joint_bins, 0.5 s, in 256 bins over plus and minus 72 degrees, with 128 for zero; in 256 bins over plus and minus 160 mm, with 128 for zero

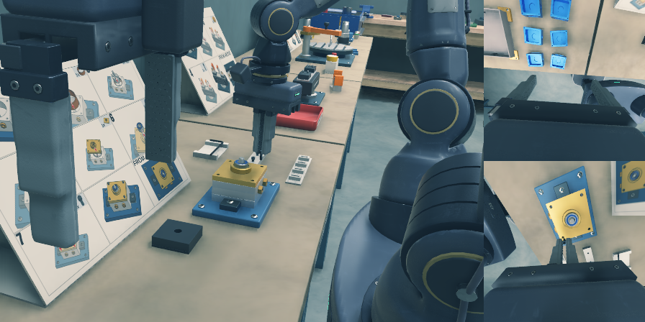R joints 13 11 23 124 -30 54 -46, 344 -203 103, 0 0 -100, 97 -25 0, 6. L joints -9 -11 -19 97 -23 90 -11, 303 385 283, 0 0 -100, 0 -100 0, 110. Torso joints 530. Base. Camera 167 624 402, 23 -90 -36, -96 -27 7

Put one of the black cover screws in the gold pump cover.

126 131 127 130 124 127 134 0 128 128 128 128 128 128 128 255 128 128 128 128
